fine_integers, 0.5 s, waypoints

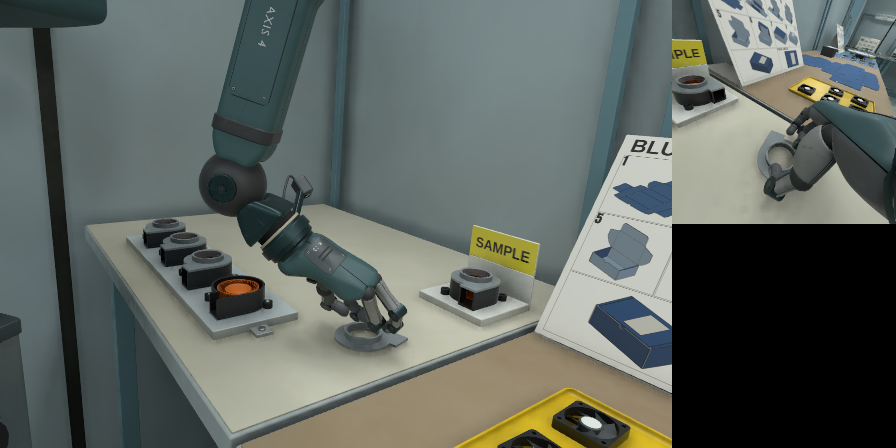R 184 -428 22, 46 -20 -87, -36 -93 2, 34, tips 15 13 110, 15 81 111, 6 43 74. Base. Camera -354 -562 286, 92 31 -24, 33 -94 5
18387,-42757,2186,28831,-5256,7607,3377,1494,1345,10961,1533,8105,11091,642,4340,7376,0,0,0

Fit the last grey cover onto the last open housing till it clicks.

18387,-42757,586,28840,-5232,7641,3470,1501,1261,11095,1547,8162,11205,643,4356,7340,-4,-3,-6
